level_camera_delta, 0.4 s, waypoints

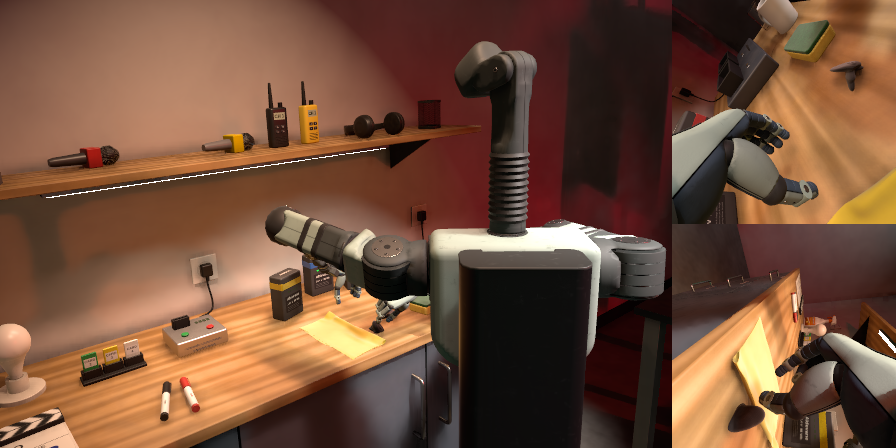R 93 595 1265, -46 83 31, -78 -21 -60, 13, tips 13 22 105, 13 57 105, 5 37 62, -8 34 55. L 1 605 1451, 0 100 0, -79 0 -61, 56, tips 13 -5 104, 18 -74 105, 3 -73 106, -11 -74 102. Camera 1514, -1 25 97, 100 6 0

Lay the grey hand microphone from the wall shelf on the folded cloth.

R500402500500500500501t500500500i500500500m500500500r500500500 L501394499500500500501t500500500i500500500m500500500r500500500
